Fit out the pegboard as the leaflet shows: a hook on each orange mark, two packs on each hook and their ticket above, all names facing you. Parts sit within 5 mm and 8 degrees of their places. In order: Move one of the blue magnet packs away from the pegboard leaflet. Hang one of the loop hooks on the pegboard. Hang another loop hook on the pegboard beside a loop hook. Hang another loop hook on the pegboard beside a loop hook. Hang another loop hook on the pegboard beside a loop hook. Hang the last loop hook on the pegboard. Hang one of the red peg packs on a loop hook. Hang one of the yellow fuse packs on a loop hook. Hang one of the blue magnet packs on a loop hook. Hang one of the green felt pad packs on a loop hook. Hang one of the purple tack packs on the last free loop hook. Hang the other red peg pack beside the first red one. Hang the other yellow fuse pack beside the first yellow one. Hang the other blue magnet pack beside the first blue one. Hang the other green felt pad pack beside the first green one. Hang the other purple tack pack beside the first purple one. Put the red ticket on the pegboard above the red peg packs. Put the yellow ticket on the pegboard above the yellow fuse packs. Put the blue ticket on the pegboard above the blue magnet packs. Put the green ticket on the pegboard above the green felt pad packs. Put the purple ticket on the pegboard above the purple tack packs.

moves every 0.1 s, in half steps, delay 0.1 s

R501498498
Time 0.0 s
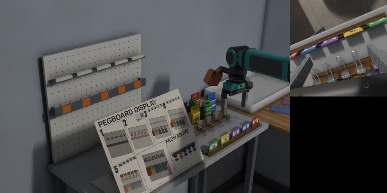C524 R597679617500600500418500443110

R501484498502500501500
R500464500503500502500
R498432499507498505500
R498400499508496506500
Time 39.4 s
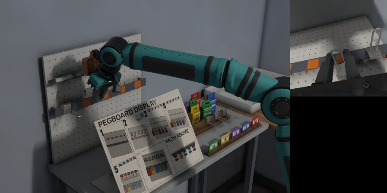C524 R459649578467588534428500431021

R481514523499500501500
R483520520
R492520511
R499520504
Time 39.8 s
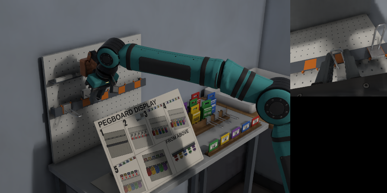C524 R456651581467588534428499431021

R501526501
R503530500
R503534500
R504530499
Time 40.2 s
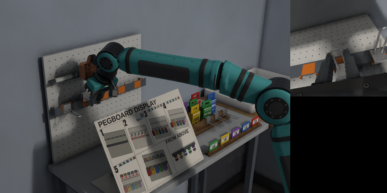C524 R456656582466588534428499431021

R504520499
hold
hold
hold
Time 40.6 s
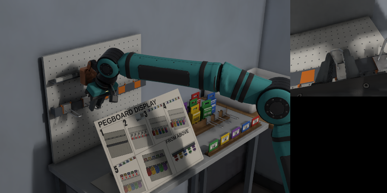C524 R456660582467588534428499431021

R504498499500500500523
hold
hold
R503496500
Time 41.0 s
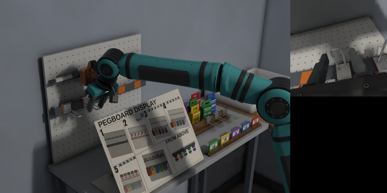C524 R456660582467588534428499431044

R503494500
R508478494
R517460486
R534438480
R553426476
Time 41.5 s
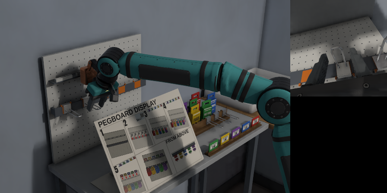C524 R456658581467588534428499431044

R582426484
R609434497
R630448509
R640462519
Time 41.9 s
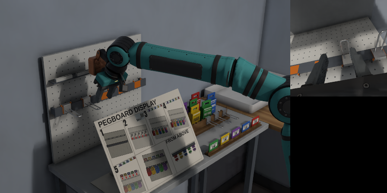C524 R467648579466588534428499431044

R645474523
R645480526
R646484527
R646490530
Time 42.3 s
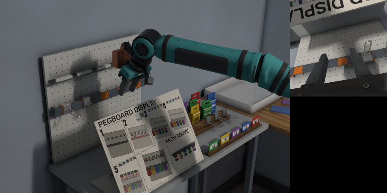C524 R488643582466588534428499431044

R648496532
R645502534
R645512537
R642522540
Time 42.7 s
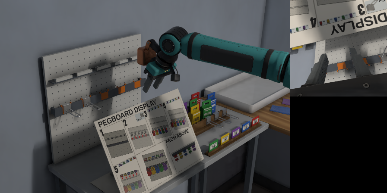C524 R511642587466588534428499431044

R638534545501500499500
R634542549
R627550553
R622558558
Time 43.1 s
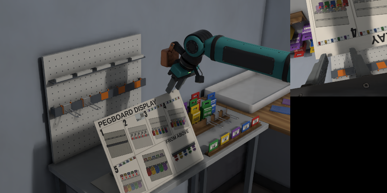C524 R532647594466588534428499430044

R615564562
R612570565
R607572568
R603576572
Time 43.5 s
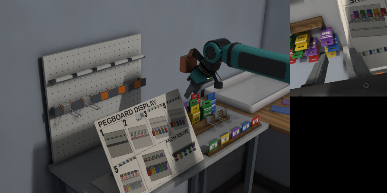C524 R551656604466588534428499430044

R598580574503502500500
R596582574
R596584574
R593584574501500499500
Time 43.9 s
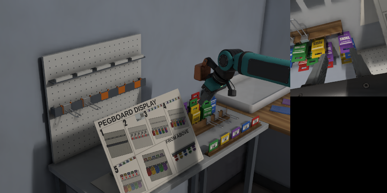C524 R566669615466588534428499430044

R590588573
R587590571
R580586561
R567578552
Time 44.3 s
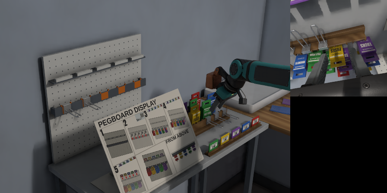C524 R580683627466587534428499430044

R550562535
R536548524
hold
R510514507
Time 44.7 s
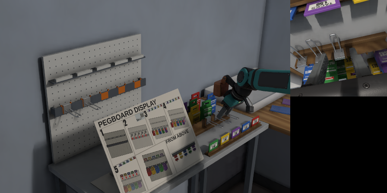C524 R590694634466588534428500430044

hold
R501500499
hold
hold
